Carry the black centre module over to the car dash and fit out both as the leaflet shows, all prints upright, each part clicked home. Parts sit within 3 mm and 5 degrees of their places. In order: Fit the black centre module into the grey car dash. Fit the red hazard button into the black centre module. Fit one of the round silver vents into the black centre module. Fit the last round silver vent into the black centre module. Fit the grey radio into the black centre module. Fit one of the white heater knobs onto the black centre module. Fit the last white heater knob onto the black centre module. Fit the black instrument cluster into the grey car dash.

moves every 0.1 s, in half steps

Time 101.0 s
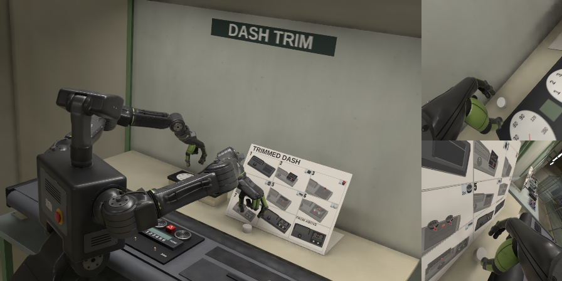C519 R555705653500600500593500463052t515514624i523580625m506580625r490540566l478539559e520644586 L500700749499600502421500439052t515487624i524421625m507419625r490460566l479461560e410641705

hold
hold
hold
L505506504
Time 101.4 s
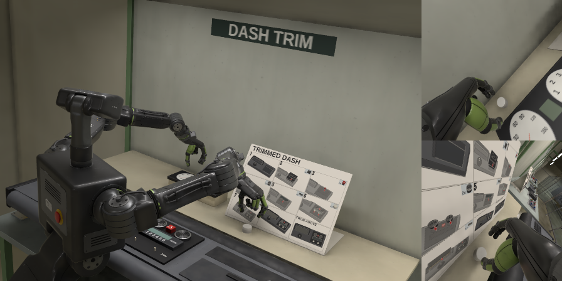C519 R555705652500600500593500463052t515514624i523580625m506580625r490540566l478539559e520644586 L500700749499600502421501438052t515487624i524421625m507419625r490460566l479461560e410640705

L511518510
L517528517498502499500
L522534521
L517530517
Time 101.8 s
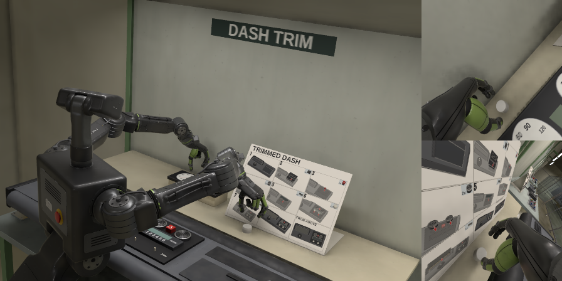C519 R555705653500600500593500463052t515514624i523580625m506580625r490540566l478539559e520644586 L504707754499600500421500439052t515487624i524421625m507419625r490460566l479461560e417647705

L511520510499500497500
L504508506
hold
L500496496502500501500
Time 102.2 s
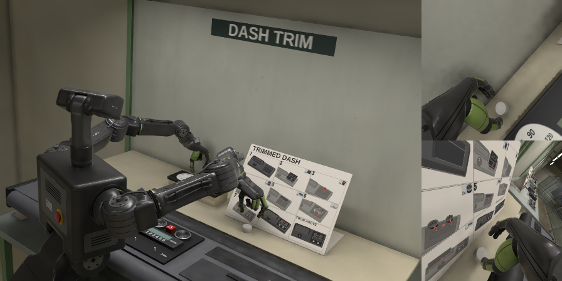C519 R555705652500600500593500463052t515514624i523580625m506580625r490540566l478539559e520644586 L505709756500600500421500439052t515487624i524421625m507419625r490460566l479461560e419651704

hold
L500496496
hold
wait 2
L499510497
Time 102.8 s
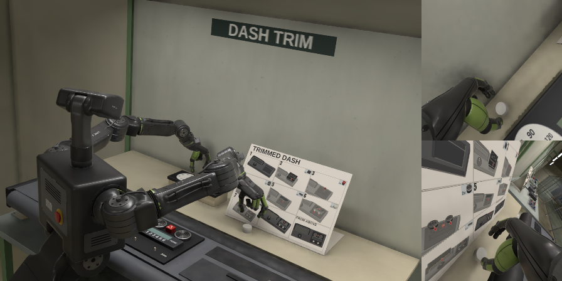C519 R555705652500600500593500463052t515514624i523580625m506580625r490540566l478539559e520644586 L505709755500600500421500439052t515487624i524421625m507419625r490460566l479461560e420651704

L500522500
L500534500
L499538497
L498532495
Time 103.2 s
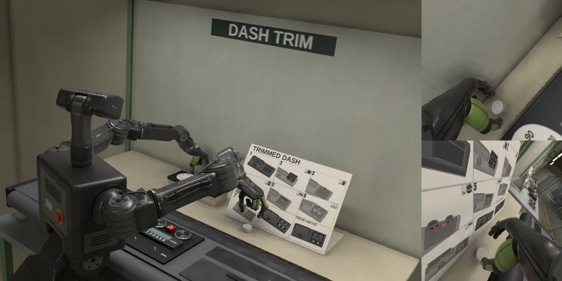C519 R555705652500600500593500463052t515514624i523580625m506580625r490540566l478539559e520644586 L506716756500600500421500439052t515487624i524421625m507419625r490460566l479461560e421655704

L498518495
L499506497
L499500497
hold
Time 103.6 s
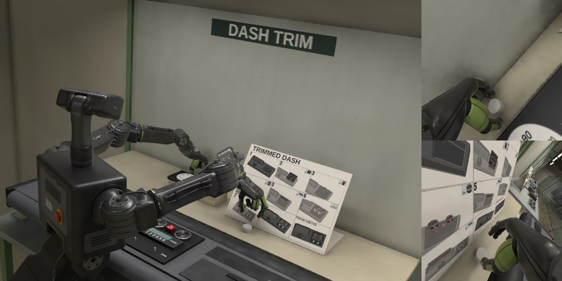C519 R555705652500600500593500463052t515514624i523580625m506580625r490540566l478539559e520644586 L506719756500600500421500439052t515487624i524421625m507419625r490460566l479461560e421656704

Lt500493500i500506500m500506500
Lt500487500i500512500m500512500
Lt500488500i499512500m500512500
Lt500489500i499512500m500512500
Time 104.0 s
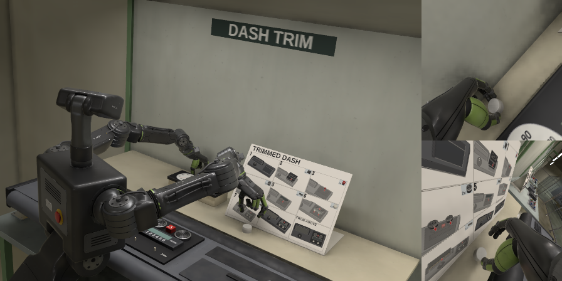C519 R555705652500600500593500463052t515514624i523580625m506580625r490540566l478539559e520644586 L506719756500600500421500439030t515476625i524431625m507431625r490460566l479461560e421656704

Lt500497500i499500500m500505500
Lt501491497i499504498m500503498r500500499l500500499
Lt502479493i499508497m499507496r500500497l501500497
Lt503470489i499514496m499513494
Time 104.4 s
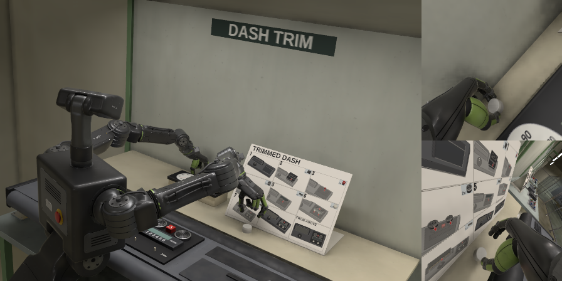C519 R555705652500600500593500463052t515514624i523580625m506580625r490540566l478539559e520644586 L506719756500600500421500439027t515474624i524432625m506432625r490460564l479461558e421656704

Lt502473491r500500497l501499497
Lt502473491i498516496m500514495r500500497l501500497
Lr500500497l500500498
Lr500500497l500500498
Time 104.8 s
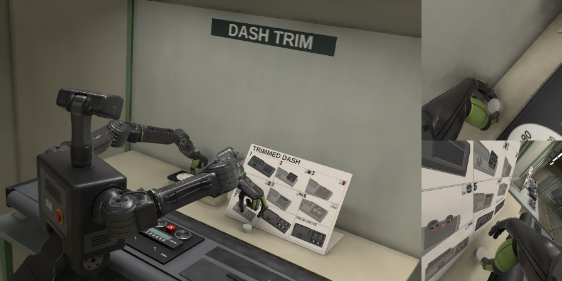C519 R555705652500600500593500463052t515514624i523580625m506580625r490540566l478539559e520644586 L506719756500600500421500439027t515474624i524433625m507432625r490460561l479461555e421656704

hold
L500494496i498514496r500499497l500499498
L500474496
L498450495e499476497
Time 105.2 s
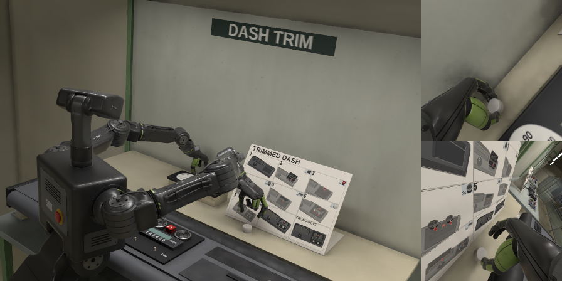C519 R555705653500600500593500463052t515514624i523580625m506580625r490540566l478539559e520644586 L506716756500600500421500439027t514474624i525433625m507432625r490459558l479460552e421655704

L493424489t504472490r499499498l500499499e494458500
L491408478e483446500
L487408455499500497500e467436503
L483420432r500498499l500499499e456436503
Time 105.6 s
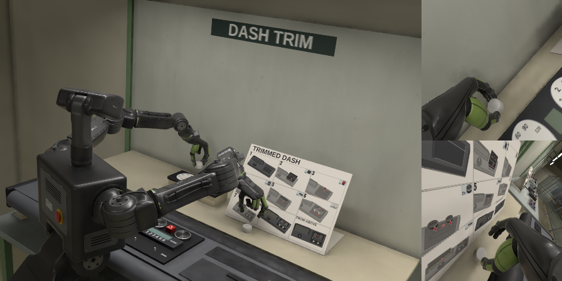C519 R555705652500600500593500463052t515514624i523580625m506580625r490540566l478539559e520644586 L504698749501600500421501439027t515474624i525433625m507432625r490458556l478459552e415643704

L477446413
L475470401e449466505
L474488397
L477496395498498499500
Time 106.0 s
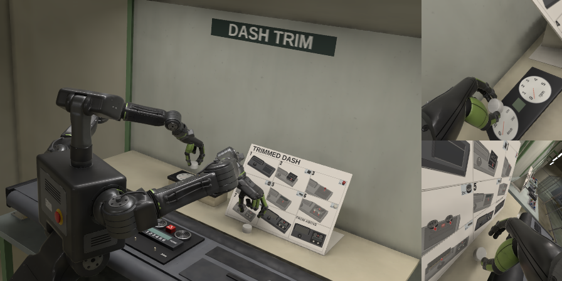C519 R555705652500600500593500463052t515514624i523580625m506580625r490540566l478539559e520644586 L499692729502600500421501439027t515474624i525433625m507432625r490457556l478458551e403633705

L477498394
L476498391498500499500
L476498393e488476491
L476498393t505473491i497515495e496474488
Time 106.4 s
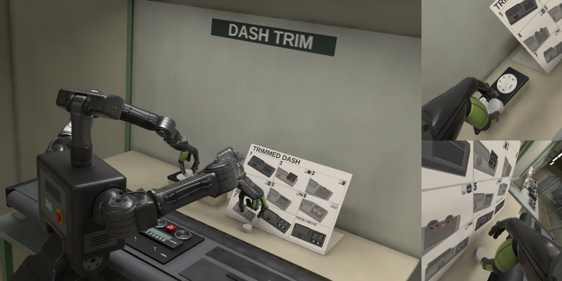C519 R555705652500600500593500463052t515514624i523580625m506580625r490540566l478539559e520644586 L493692706503600500421502439026t515474624i525433625m507432625r490457556l478458551e398628704

L476498393e505476487
L476498391498500499500e509476486
L474498392e514476484
L470498391e521476482
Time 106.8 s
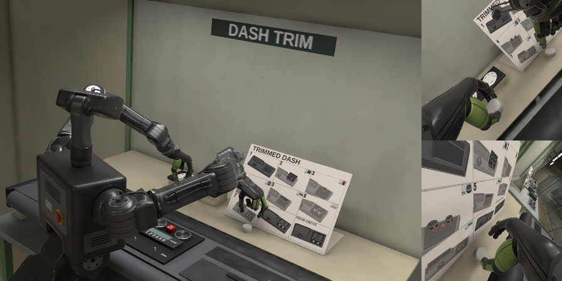C519 R555705652500600500593500463052t515514624i523580625m506580625r490540566l478539559e520644586 L488692683503600499421502438027t517475624i524433625m507433625r490457556l478458551e399622700

L472498392498500499500e529474479
L475500395e538472473
L479502396e546474468
L479500401t502472490e550474463
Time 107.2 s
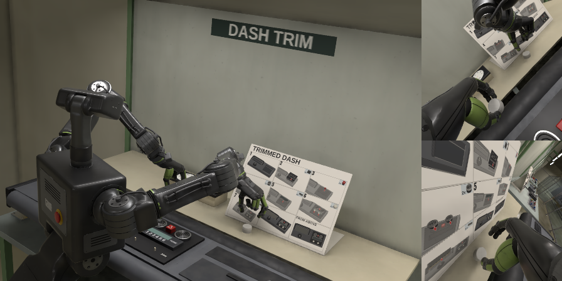C519 R555705652500600500593500463052t515514624i523580625m506580625r490540566l478539559e520644586 L483693660504600499421502438027t517475624i524433625m507433625r490457556l478458551e407616695

L481500418e542478467
L487498444498500499500e531486475
L491498471
hold
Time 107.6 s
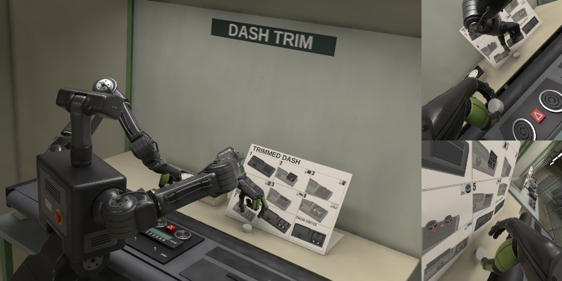C519 R555705652500600500593500463052t515514624i523580625m506580625r490540566l478539559e520644586 L480693650505600498421502438027t516474624i524433625m507433625r490457556l478458551e414613689

L499500497
hold
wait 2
L498498499
hold
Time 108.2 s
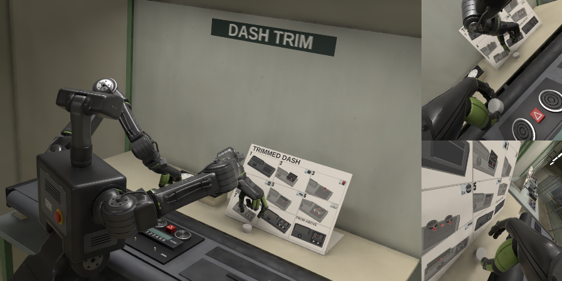C519 R555705652500600500593500463052t515514624i523580625m506580625r490540566l478539559e520644586 L480693650504600498421502438027t516474624i524433625m507433625r490457556l478458551e414613689

hold
hold
R493516495
R488534491
R487552489500502500500 Lt501472490
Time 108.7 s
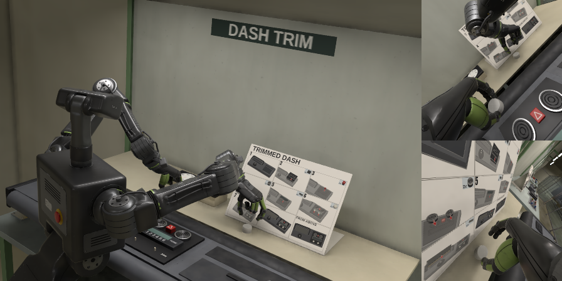C519 R554709652500600500593500463052t515514624i523580625m506580625r490540566l478539559e521646586 L480693650504600498421502438027t516474624i524433625m507433625r490457556l478458551e414613689

R489558490
R491548495
R496530499
R498512499
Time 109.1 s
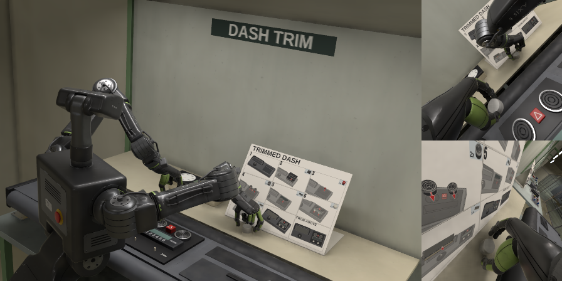C519 R553719651500600500592500462052t515514624i523580625m506580625r490540566l478539559e521651586 L480693650504600498421502438026t514474624i524433625m507432625r490457556l478458551e414613689

hold
hold
Rt500513500i500488500m500488500
R498498499
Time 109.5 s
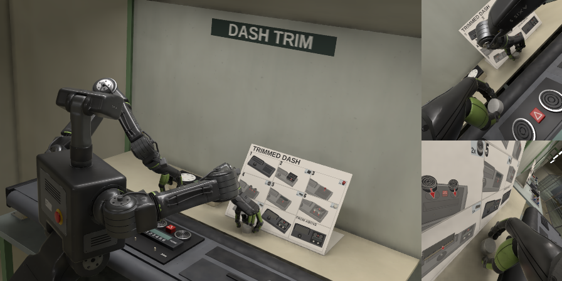C519 R553720651500600500592500462039t515520624i523574626m506574625r490540566l478539559e521651586 L480693650504600498421502438026t514474624i524433625m507432625r490457556l478458551e414613689

Rt500512500i500488500m500488500 Lt504472491
Rt500510500m500490500
Rt501508498i500495499m500497499r500500499l500500499
Rt502520494i499491497m499493496r500500497l501500497
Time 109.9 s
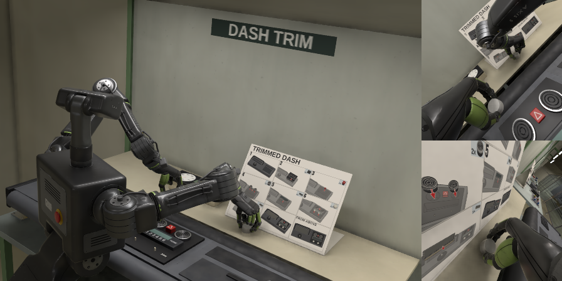C519 R553720651500600500592500462030t515524625i524569626m507568626r490540566l478539559e521651586 L480693650504600498421502438027t515475624i524433625m507433625r490457556l478458551e414613689

Rt503529489i498486495m499488494
Rt503527490r500500497l501501497
Rt503529490i498483495m500485495r500500497
Rt503528490l500500498
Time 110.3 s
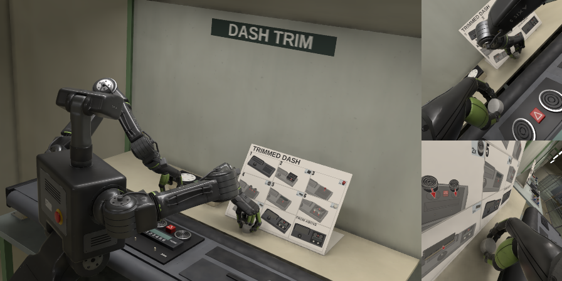C519 R553720651500600500592500462027t515526624i524568625m506568625r490540561l479540555e521651586 L480693650504600498421502438027t515475624i524433625m507433625r490457556l478458551e414613689

Rr500500497l500500498
hold
Rr500501497l500501498
R499486497 L498506499
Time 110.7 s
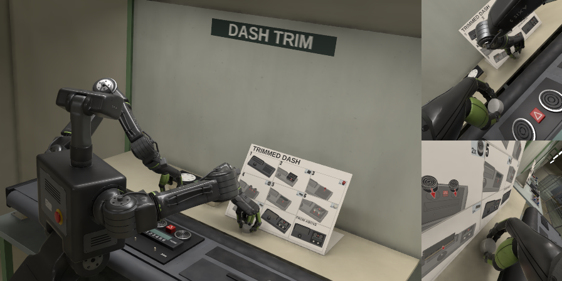C519 R553720651500600500592500462027t515526624i524568625m506568625r490541558l479540553e521651586 L480693650504600498421502438027t515475624i524433625m507433625r490457556l478458551e414613689

R499466497 L498522499
R498438495500498500500r500501499l500501498 L499534497
R496414488500496500500 L501534498
R493404472500488500500 L499524497
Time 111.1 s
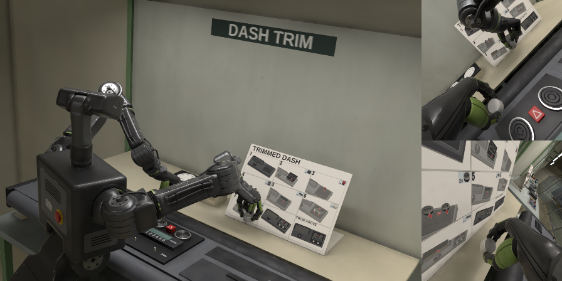C519 R552708650500600500593500463027t515526624i524568625m506568625r490542557l478542551e522644583 L481699650504600498421502438027t515475624i524433625m507433625r490457556l478458551e418616690

R488412451500478500500r499501499 L499510497
R486432435502470501500
R485460426502464501500 L499498497
R483482424500462500500
